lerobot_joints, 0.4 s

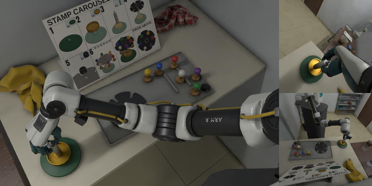R joints 29 20 85 46 -89 -44, 545 -285 123, 0 0 -100, 67 74 0, 18, tips 15 30 124, 23 63 125, 6 64 125, -10 40 60, -21 39 55. Torso joints 429. Base. Camera 294 -8 885, -3 -52 -85, -100 2 2
{"j1.pos": 29.5, "j2.pos": 20.1, "j3.pos": 85.2, "j4.pos": 46.2, "j5.pos": -89.0, "j6.pos": -43.6, "grip.pos": 19, "thumb_x.pos": 14.6, "thumb_y.pos": 30.0, "thumb_z.pos": 123.7, "index_x.pos": 23.5, "index_y.pos": 62.8, "index_z.pos": 125.3, "middle_x.pos": 6.2, "middle_y.pos": 63.7, "middle_z.pos": 125.2, "ring_x.pos": -9.5, "ring_y.pos": 39.8, "ring_z.pos": 60.0, "little_x.pos": -20.7, "little_y.pos": 39.3, "little_z.pos": 54.6, "t1.pos": 428.7, "forward.pos": 0.0, "left.pos": 0.0, "turn_left.pos": 0.0}

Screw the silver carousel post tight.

{"j1.pos": 20.9, "j2.pos": 9.2, "j3.pos": 96.5, "j4.pos": 8.2, "j5.pos": -80.0, "j6.pos": 2.2, "grip.pos": 4, "thumb_x.pos": 16.8, "thumb_y.pos": 46.7, "thumb_z.pos": 118.5, "index_x.pos": 21.9, "index_y.pos": 53.7, "index_z.pos": 122.3, "middle_x.pos": 5.9, "middle_y.pos": 54.3, "middle_z.pos": 121.2, "ring_x.pos": -9.5, "ring_y.pos": 39.9, "ring_z.pos": 57.8, "little_x.pos": -21.0, "little_y.pos": 40.3, "little_z.pos": 51.9, "t1.pos": 428.8, "forward.pos": -0.1, "left.pos": -0.1, "turn_left.pos": 0.0}
